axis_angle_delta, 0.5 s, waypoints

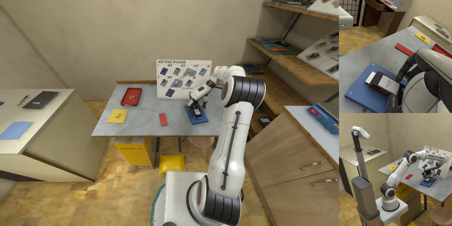R 589 -5 33, -17 1 -99, -30 95 6, 23, tips 24 36 155, 24 97 156, 9 64 89, -13 60 80, -31 59 73. Base. Head 3 49. Camera 20 160 650, 65 3 -76, 5 -100 0

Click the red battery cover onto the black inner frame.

position: 0.0 0.0 0.0; gripper: 2.9; thumb: 0.0 -0.5 0.0; index: -0.1 0.5 0.0; middle: 0.0 -0.2 1.4; ring: -0.1 -0.3 1.1; little: 0.1 -0.2 0.7
base: 0.0 0.0 0.0
